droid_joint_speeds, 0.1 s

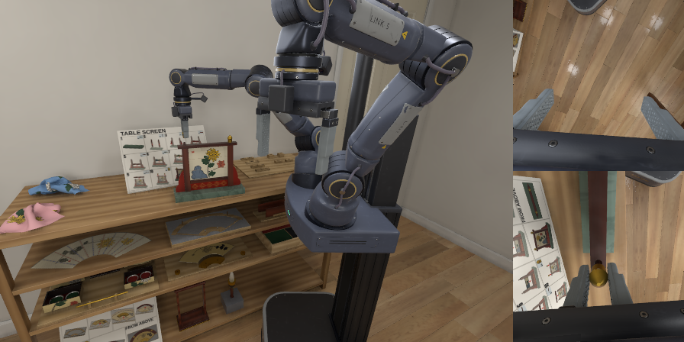R joints -32 55 -64 51 28 91 -38, 598 -201 292, -1 0 -100, -42 91 0, 22. L joints -16 -15 -33 84 -28 101 21, 259 460 415, 0 0 -100, -71 71 0, 110. Torso joints 590. Base. Camera 327 864 544, -3 -93 -36, -100 2 3

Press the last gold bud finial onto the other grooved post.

[0.02, 0.03, 0.03, 0.03, 0.01, -0.06, -0.01, 0.83, 0.00, 0.00, 0.00, 0.00, 0.00, 0.00, 0.00, 0.00, 0.000, 0.000, 0.000, 0.00]
